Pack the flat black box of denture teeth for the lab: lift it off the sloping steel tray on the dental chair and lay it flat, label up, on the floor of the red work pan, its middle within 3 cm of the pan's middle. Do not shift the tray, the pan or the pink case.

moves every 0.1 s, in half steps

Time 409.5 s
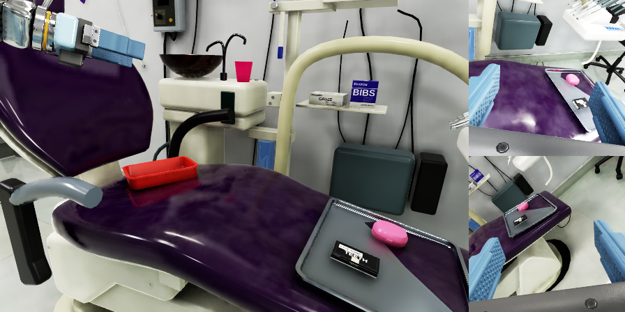C517 R502518207566524571561539431094e389485188 L454499400586526545549485414094e349482316

R500498500 L500498500
L515506498499504503500
L535520493499510505500
L564540489498518508500
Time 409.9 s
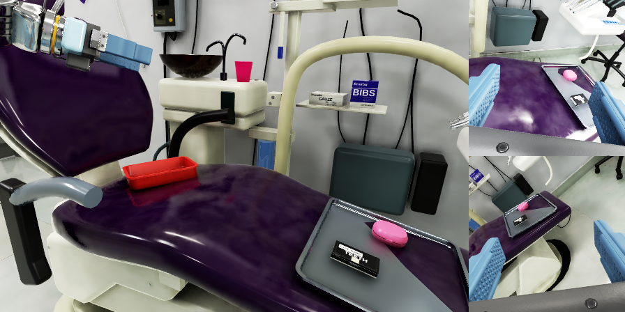C517 R502518207566524571561539431094e389485188 L459501399587528540545485412094e350482318

L586554483499524510500
L604564479500528512500
L609566478501528513500
L610568477500530516500
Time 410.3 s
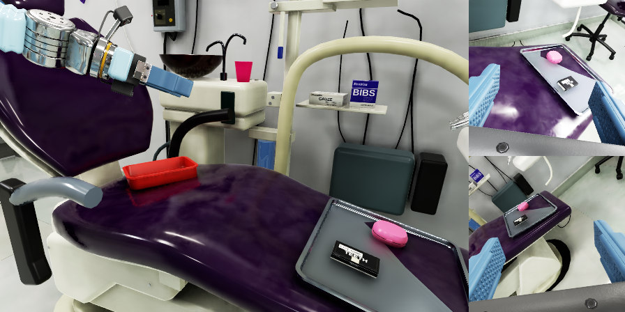C517 R502518207566524571561539431094e389485188 L477513396590535525531488406094e359479336

L609568478500532516500
L610568477502532515500
L610568477503530512500
L608566477503530512500
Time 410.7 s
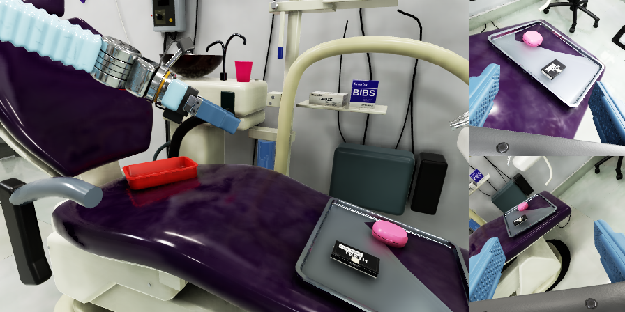C517 R502518207566524571561539431094e389485188 L503530390589546503508492401094e382477349

L606566478504530514500
L609568478506530513500
L607566479505530511500
L605566480506530510500
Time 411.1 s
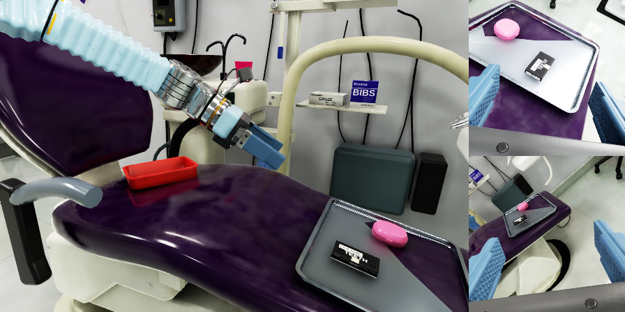C517 R502518207566524571561539431094e389485188 L525544386582555486487495401094e410481354

L607566479507530512500
L605566480506528510500
L608566481506528510500
L604566483508526509500
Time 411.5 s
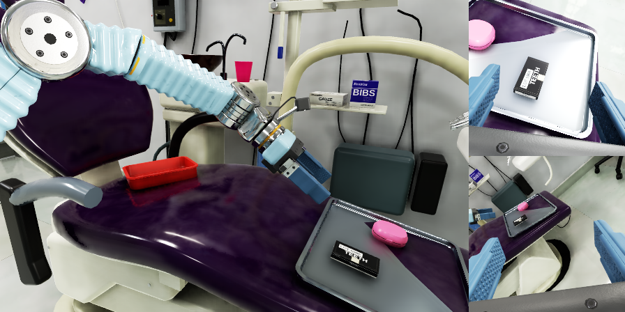C517 R502518207566524571561539431094e389485188 L545557382574562474469497405094e437495357

L600562483507524507500
L582550488506520506500
L563538492505514504500
L539522495503508501500
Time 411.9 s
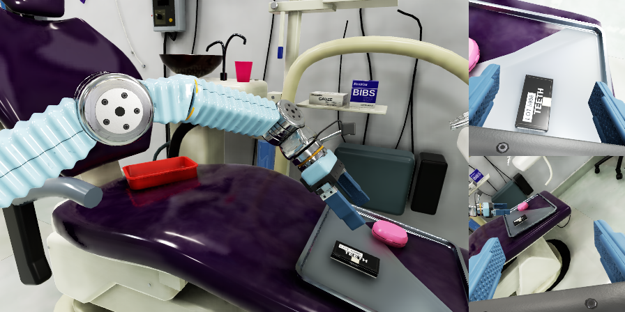C517 R502518207566524571561539431094e389485188 L564569379565568466454499411094e456515358

hold
L503496501
hold
hold
L498496501500500500500
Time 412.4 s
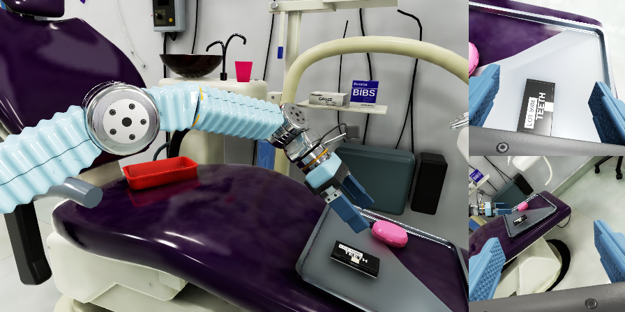C517 R502518207566524571561539431094e389485188 L565570379566567465454499411094e458519358

L498496501500500500484
L502508499
L507526496
L510542494
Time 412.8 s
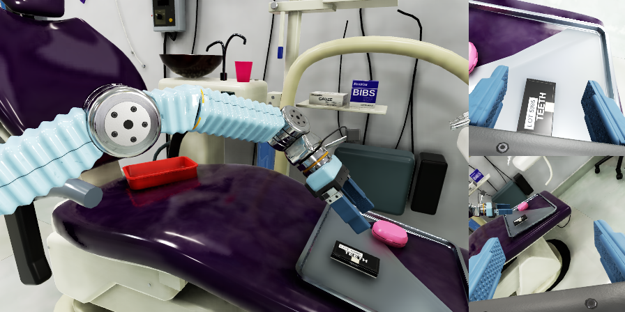C517 R502518207566524571561539431094e389485188 L565572378565567465454499411078e459520358

L510546494
L510548494
L510548497
L507548496
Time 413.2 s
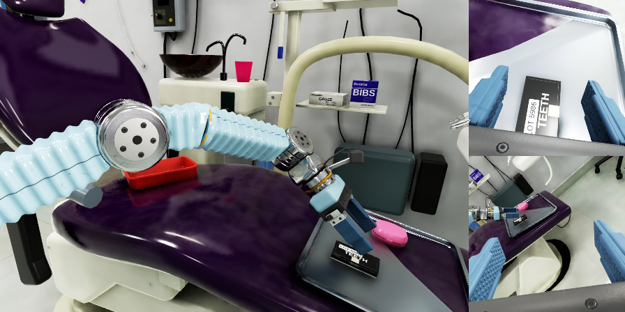C517 R502518207566524571561539431094e389485188 L568582377566567465454499411078e462526359

L507546496500502500500
L505542497
L503534498
L501520497
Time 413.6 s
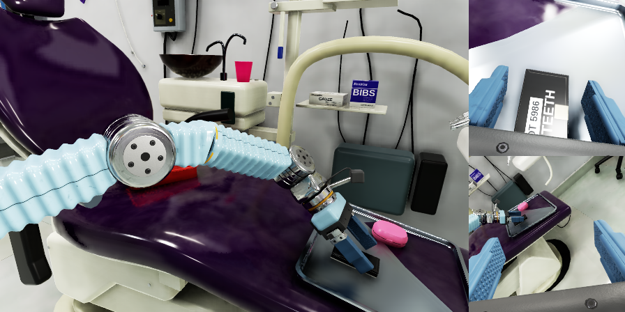C517 R502518207566524571561539431094e389485188 L569592377565567465453499412078e463532359

L499508498
hold
L498496501500500500460
L500496500500500500460
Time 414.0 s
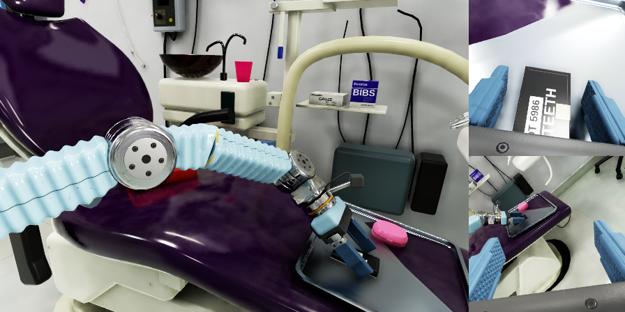C517 R502518207566524571561539431094e389485188 L569594376565567465453499412078e464532360

L500496500500500500462
hold
L497496499
hold
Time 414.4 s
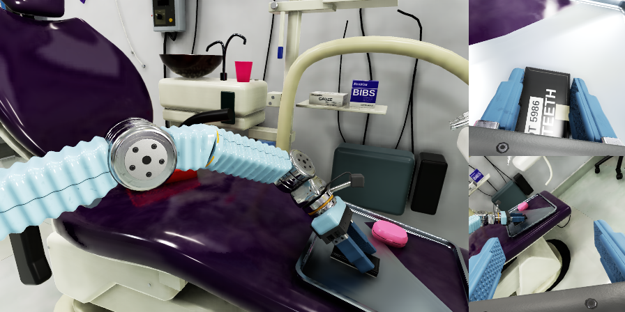C517 R502518207566524571561539431094e389485188 L569594376565567465453499412048e464533360

hold
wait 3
L497494499
hold
hold
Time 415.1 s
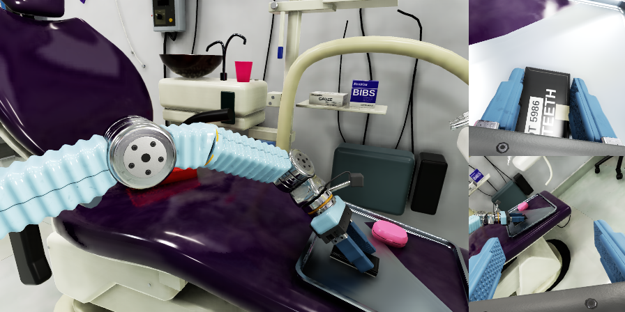C517 R502518207566524571561539431094e389485188 L569593376565567465453499412048e463532360

hold
L502484499
L504472500
L504462500
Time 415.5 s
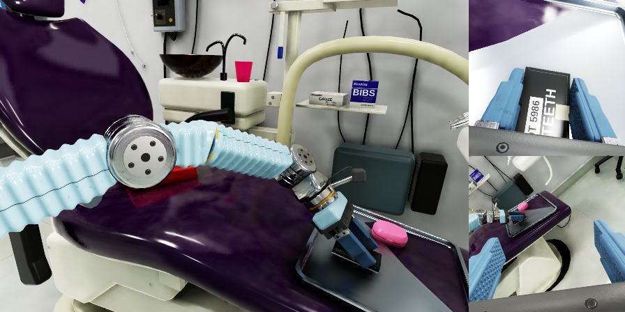C517 R502518207566524571561539431094e389485188 L570591376565567465453499412048e464532359

L500462500
L495460503
L490460506
L486462508
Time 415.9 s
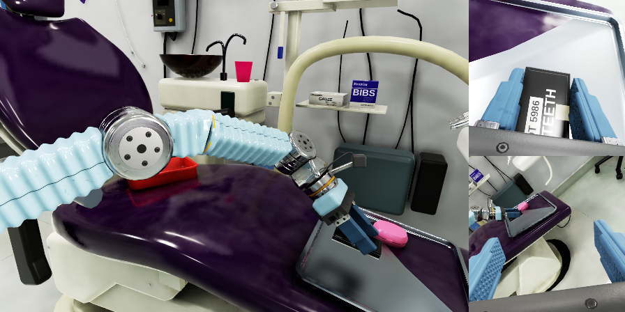C517 R502518207566524571561539431094e389485188 L569583377565567465453499412048e462528359

L485464509
L485466509
L486468508
L489476505
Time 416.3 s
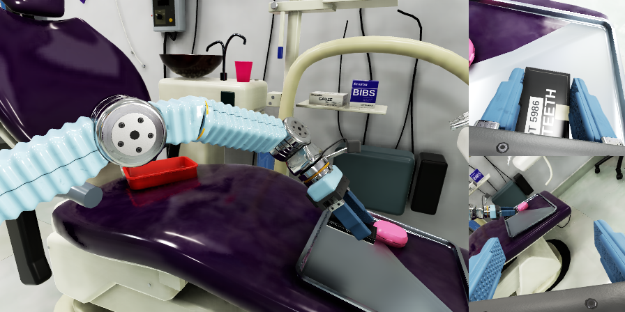C517 R502518207566524571561539431094e389485188 L566577379565567465453499412048e460524359

hold
hold
hold
L479490515499494498500
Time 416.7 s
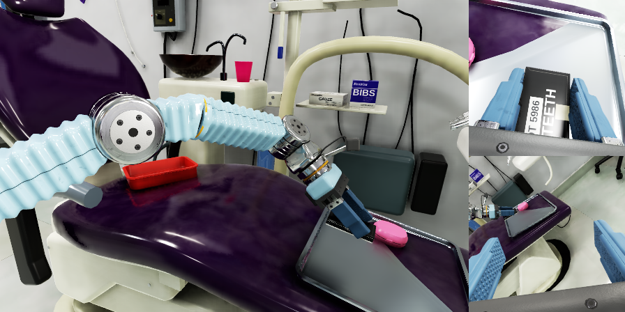C517 R502518207566524571561539431094e389485188 L565576379565567465453499412048e460523359

L455482534498486497500e464444506
L429472553496480498500e447426509
L416472563496476498500
L406470569496474498500
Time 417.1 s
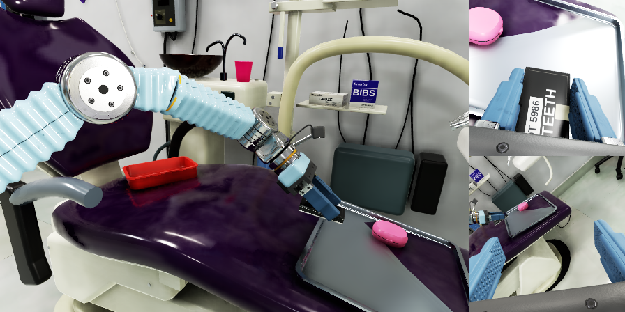C517 R502518207566524571561539431094e389485188 L551571390572565474467498406048e449509361

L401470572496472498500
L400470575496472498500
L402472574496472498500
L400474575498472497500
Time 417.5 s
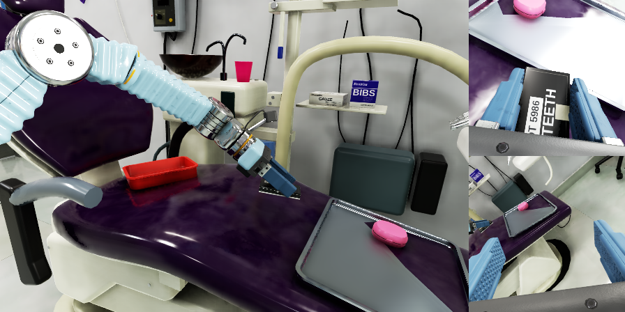C517 R502518207566524571561539431094e389485188 L533567404577563485484496401048e433497364

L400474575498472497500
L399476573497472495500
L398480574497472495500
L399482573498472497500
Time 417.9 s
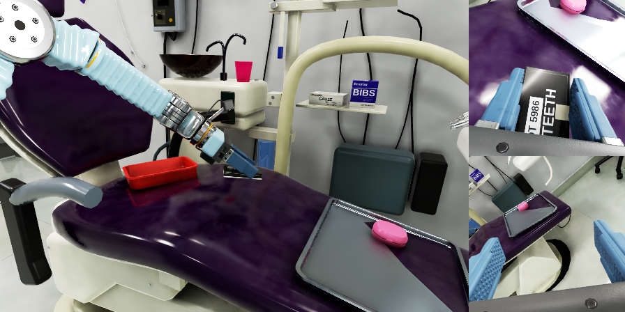C517 R502518207566524571561539431094e389485188 L513562419580559500504494400048e419490366

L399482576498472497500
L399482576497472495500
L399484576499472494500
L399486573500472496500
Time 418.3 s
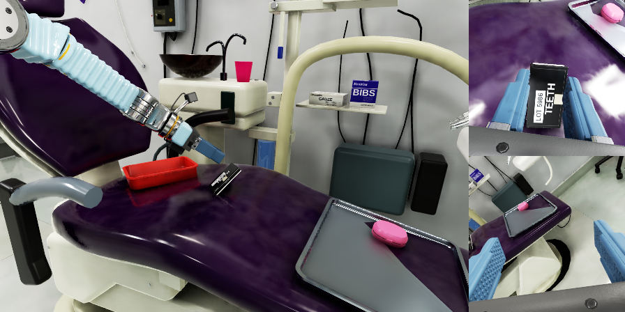C517 R502518207566524571561539431094e389485188 L489559437581556518527492404036e408487366

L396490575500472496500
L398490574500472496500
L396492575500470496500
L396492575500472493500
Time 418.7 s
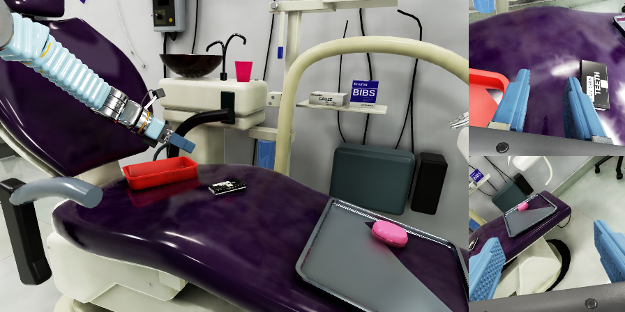C517 R502518207566524571561539431094e389485188 L468558453577554534545490411036e402486367

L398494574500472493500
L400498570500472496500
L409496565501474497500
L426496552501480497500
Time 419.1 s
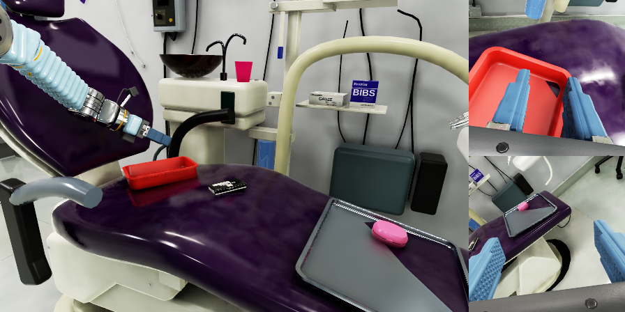C517 R502518207566524571561539431094e389485188 L448558467571551547561488421036e399488370

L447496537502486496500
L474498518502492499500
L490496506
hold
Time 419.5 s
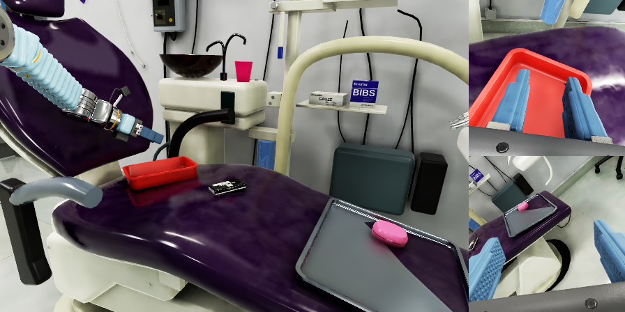C517 R502518207566524571561539431094e389485188 L443558471570551551564488424036e398489371

L499496498
hold
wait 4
L518490487500502500540
L537482473500506500540
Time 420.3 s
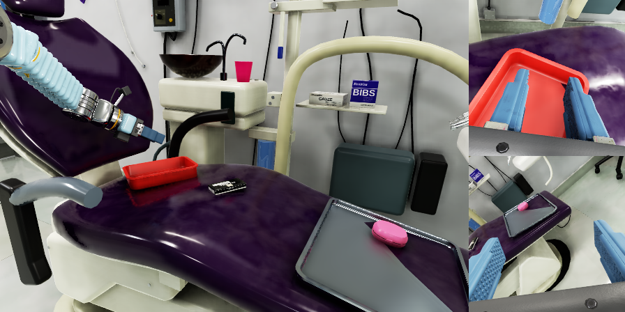C517 R502518207566524571561539431094e389485188 L444558470570551551564488424038e398489370

L558472460498508501540
L569468451498510501540
L584466442498514501527
L590468436499514503500
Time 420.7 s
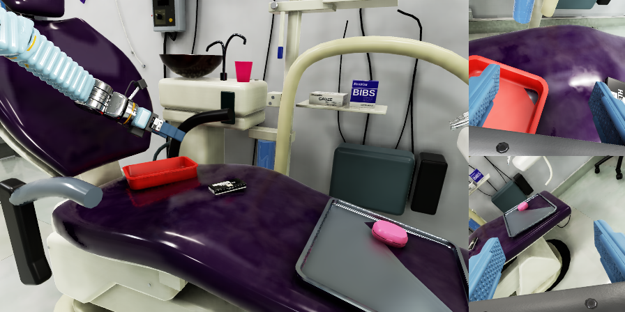C517 R502518207566524571561539431094e389485188 L460552459573552544557488419094e398485365

L598470433498516504500
L597474432497516502500
L597486432497514502500
L595496433499514503500
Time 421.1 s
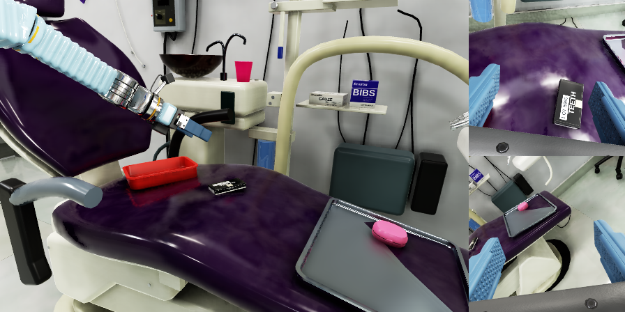C517 R502518207566524571561539431094e389485188 L481548445576554536549488414094e399483361

L584510442499512503500
L570522450498510501500
L552526462500508500500
L535524474
